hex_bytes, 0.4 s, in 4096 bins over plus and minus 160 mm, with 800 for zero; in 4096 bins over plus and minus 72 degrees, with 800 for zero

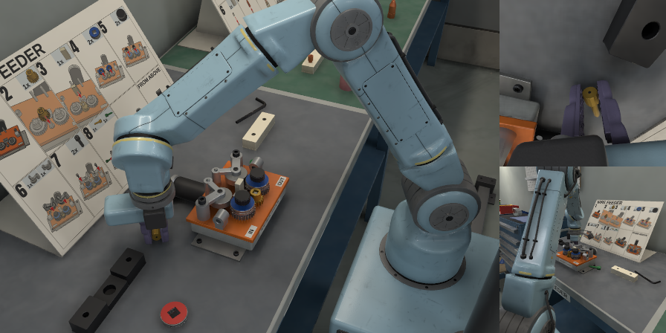R -166 686 612, 0 100 0, -99 0 -15, 16. Camera 698, -2 66 75, 100 3 0

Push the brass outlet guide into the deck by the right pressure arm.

7FC7F87B77FF80080EFFC
